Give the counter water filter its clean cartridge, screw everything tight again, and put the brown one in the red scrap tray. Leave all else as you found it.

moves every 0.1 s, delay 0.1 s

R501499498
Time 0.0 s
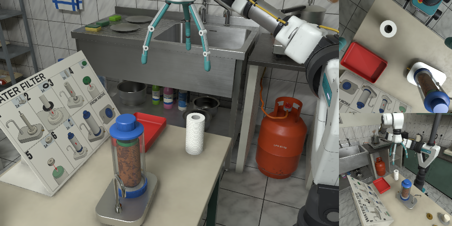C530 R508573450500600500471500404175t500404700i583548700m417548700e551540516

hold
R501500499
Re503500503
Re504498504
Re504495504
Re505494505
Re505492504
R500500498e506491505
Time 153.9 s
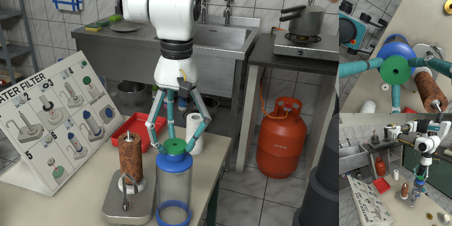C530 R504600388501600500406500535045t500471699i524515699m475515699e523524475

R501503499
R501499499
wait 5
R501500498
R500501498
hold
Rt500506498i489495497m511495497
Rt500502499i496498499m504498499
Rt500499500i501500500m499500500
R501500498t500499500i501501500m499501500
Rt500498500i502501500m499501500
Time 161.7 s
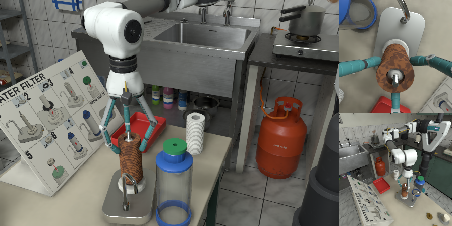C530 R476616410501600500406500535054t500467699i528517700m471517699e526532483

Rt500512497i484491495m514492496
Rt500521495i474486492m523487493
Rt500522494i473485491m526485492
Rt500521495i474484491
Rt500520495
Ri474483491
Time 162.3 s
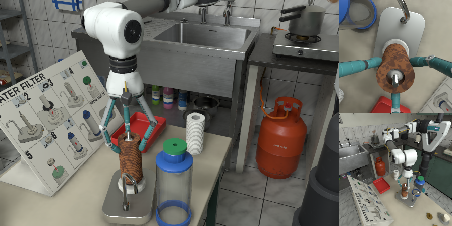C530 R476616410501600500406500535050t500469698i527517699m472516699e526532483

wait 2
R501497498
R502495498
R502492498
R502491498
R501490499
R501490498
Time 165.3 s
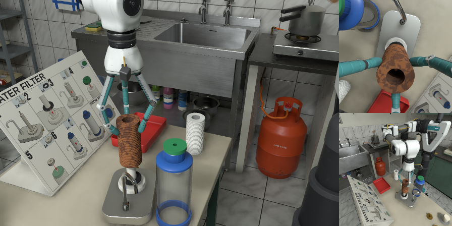C530 R476601410500600501406500535050t500469698i527516699m472516699e526524483

R501477499
R501477498
R501479498
R500479498
R500479498
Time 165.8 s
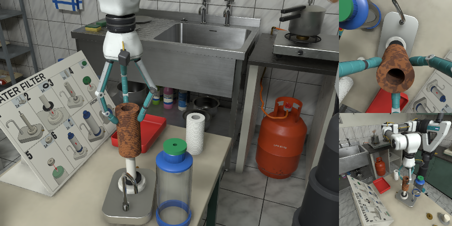C530 R476594410500600500406500535050t500469698i527516699m473516699e526520484

R501479498
R502479498
R501479498
R501478499i474484491
R500478499
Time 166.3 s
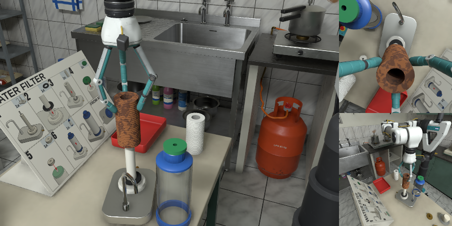C530 R476586410500600500406500535050t500468698i527516699m473516699e526516483

R500478499
R500479499
R501480499
R501481498
R502482498
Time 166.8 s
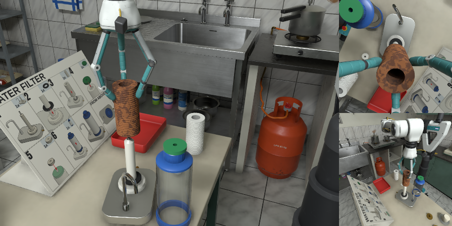C530 R476578410501600500406500535050t500469698i527516699m473516699e526512483

hold
hold
R501496498
hold
hold
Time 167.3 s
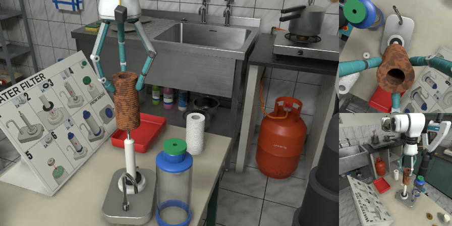C530 R476574410501600500406500535050t500469698i527516699m473516699e526510483

hold
R501499512
R501499526
R502499538
R504500543
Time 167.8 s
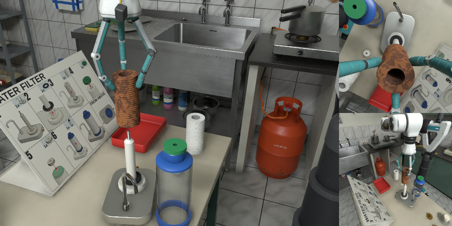C530 R476574413501600501406500535050t500469698i527516699m473516699e527510485

R505505545
R505510546
R504514548
R503515549
R502516550
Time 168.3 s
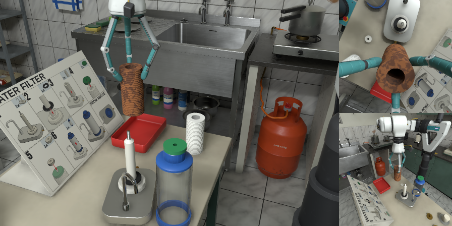C530 R477577432500600500406500535050t500469698i527516699m473516699e534512498

R502517550
R502517551
R503517550
R503521544
R503526538t500519496m525483491
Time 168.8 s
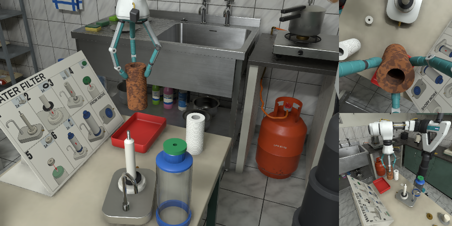C530 R478584452501600500406501535050t500469698i527516699m473516699e543516511

R502530532
R501531530
R501532530
R502533531
R502534532
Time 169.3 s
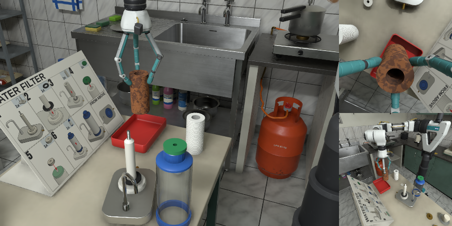C530 R478595465501600500406501535050t500468699i527516699m472515699e550522517

R502534531
R501532524
R501529515
R501528509
R501527506
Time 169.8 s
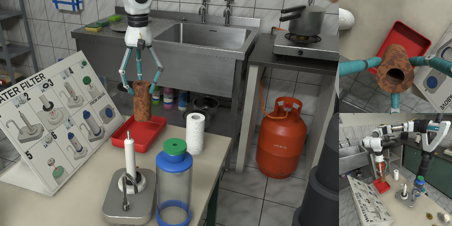C530 R478609476501600500406501535050t500468699i527516699m472515699e555528521

R501528505
R501527505
R500524504
R500520502
R501516501
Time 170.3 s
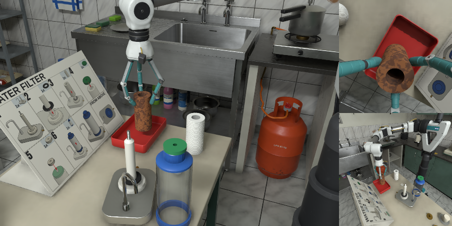C530 R478620479501600500406501535050t500468699i527516699m472515699e555533521

R501513500
R502509499
hold
hold
hold
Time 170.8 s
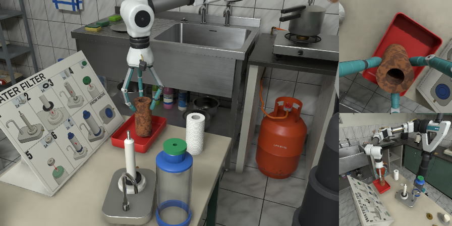C530 R479625479501600500406501535050t500468699i527516699m472515699e555535520

Ri475484492m526485491
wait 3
R501500499
R501502499
R501503499
R501504499
